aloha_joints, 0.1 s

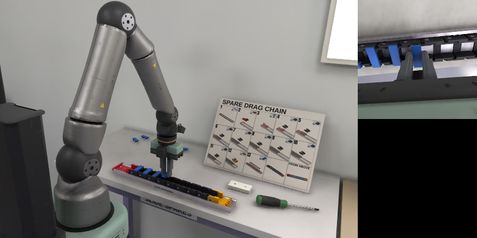R joints 10 17 -1 136 1 27 -11, 375 -70 58, 0 0 -100, -3 -100 0, 15. Torso joints 531. Base. Camera -469 -567 603, 83 45 -32, 48 -88 2
[0.182, 0.288, -0.026, 2.380, 0.019, 0.472, -0.190, 0.14, 0.531, 0.000, 0.000, 0.000]

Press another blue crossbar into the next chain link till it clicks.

[0.181, 0.290, -0.026, 2.381, 0.019, 0.469, -0.189, 0.00, 0.531, 0.000, 0.000, 0.000]
